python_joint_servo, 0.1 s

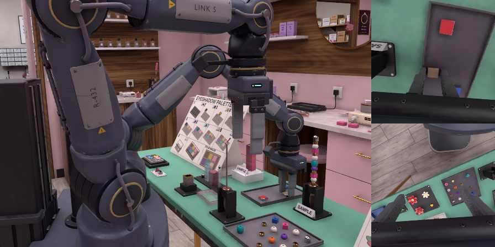R joints -36 -5 -14 105 -20 87 24, 323 -206 292, 0 0 -100, 0 100 0, 110. L joints -21 55 -28 76 4 53 22, 571 167 24, 0 0 -100, -35 94 0, 28. Torso joints 530. Base. Camera 134 -828 451, 12 97 -19, 99 -12 -2
right.servo_j([-0.630, -0.086, -0.252, 1.840, -0.347, 1.524, 0.420])
right.gripper.move(0.110)
left.servo_j([-0.365, 0.968, -0.491, 1.332, 0.061, 0.929, 0.383])
left.gripper.move(0.028)
torso.move(0.530)
base.move(0.000, 0.000, 0.000)

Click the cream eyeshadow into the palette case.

left.gripper.move(0.016)
